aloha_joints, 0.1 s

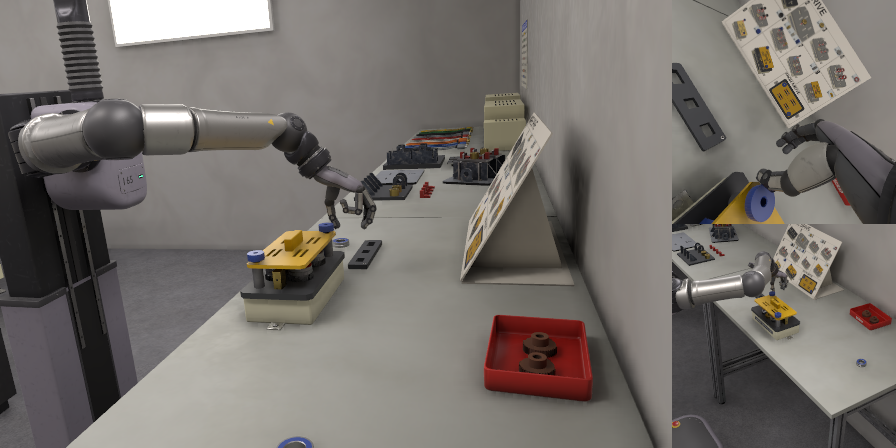R joints 99 32 77 91 -113 -58 57, 591 -21 115, 0 0 -100, 98 21 0, 38, tips 19 16 104, 20 67 106, 6 66 105, -8 33 55. Torso joints 775. Base. Camera 855 -995 380, -28 93 -25, 96 27 -8
[1.723, 0.563, 1.349, 1.596, -1.980, -1.014, 0.991, 0.47, 0.019, 0.016, 0.104, 0.020, 0.067, 0.106, 0.006, 0.066, 0.105, -0.008, 0.033, 0.055, 0.775, 0.000, 0.000, 0.000]

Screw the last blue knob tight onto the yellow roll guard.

[1.731, 0.616, 1.340, 1.644, -1.983, -1.008, 0.986, 0.47, 0.011, 0.016, 0.104, 0.020, 0.067, 0.106, 0.006, 0.067, 0.105, -0.008, 0.033, 0.055, 0.775, 0.000, 0.000, 0.000]
